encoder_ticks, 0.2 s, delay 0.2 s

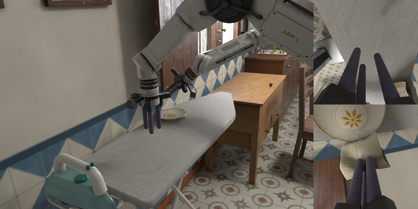R joints 103 31 60 81 -111 -35 39, 865 -115 1003, 73 22 -64, -56 74 -38, 11. L joints 130 17 20 80 -13 -66 -53, 699 243 1002, 0 0 -100, 100 0 0, 40. Torso joints 776. Camera 157 949 1411, 55 -76 -34, -82 -57 -7
3218,2399,2733,2974,785,1645,2490,11,3526,2238,2271,2963,1899,1294,1444,40,776

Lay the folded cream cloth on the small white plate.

3194,2470,2739,3088,675,1609,2586,5,3526,2237,2271,2962,1899,1294,1444,40,775
